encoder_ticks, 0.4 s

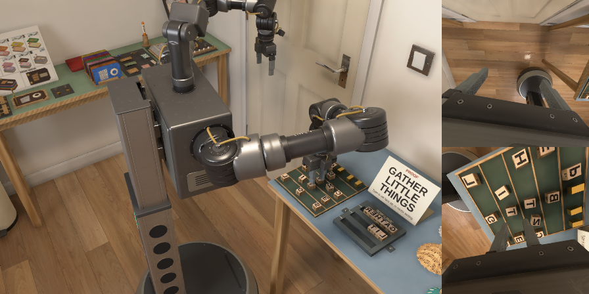R joints 101 18 -114 112 -68 2 -92, 465 -134 63, 0 -1 -100, 100 7 0, 31. L joints 124 48 -121 93 -84 21 130, 524 427 225, 0 0 -100, 0 -100 0, 110. Torso joints 680. Base. Camera -189 -1001 1070, 25 73 -63, 93 -36 -4
3192,2250,756,3317,1275,2072,1001,31,3456,2596,666,3111,1095,2292,3531,110,680,0,0,2048

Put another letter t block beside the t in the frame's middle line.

3179,2217,764,3311,1275,2062,1036,31,3456,2597,666,3111,1096,2292,3530,110,680,0,0,2048
